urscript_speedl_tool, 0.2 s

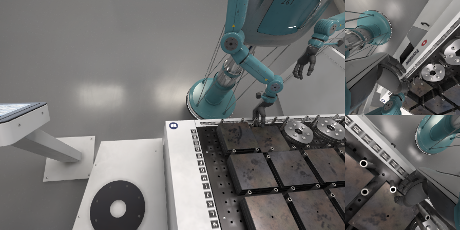R 544 886 317, 7 39 -92, -3 92 38, 23, tips 15 28 125, 21 66 125, 4 65 125. L 733 737 533, -21 19 -96, 12 -97 -22, 32, tips 15 -23 124, 21 -70 125, 4 -71 125. Base. Camera 1217, 9 92 37, 99 -10 0

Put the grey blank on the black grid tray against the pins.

speedl(in_tool([0.002, 0.000, -0.095, 0.00, 0.00, 0.00]), a=5) # right
rq_move(191) # right
set_thumb([0.000, 0.000, 0.000]) # right
set_index([0.000, 0.000, 0.000]) # right
set_middle([-0.001, 0.005, 0.000]) # right
speedl(in_tool([0.000, 0.000, 0.000, 0.00, 0.00, 0.00]), a=5) # left
rq_move(170) # left
set_thumb([0.000, 0.000, 0.000]) # left
set_index([0.000, 0.000, 0.000]) # left
set_middle([0.000, 0.000, 0.000]) # left
set_base([0.000, 0.000, 0.00])
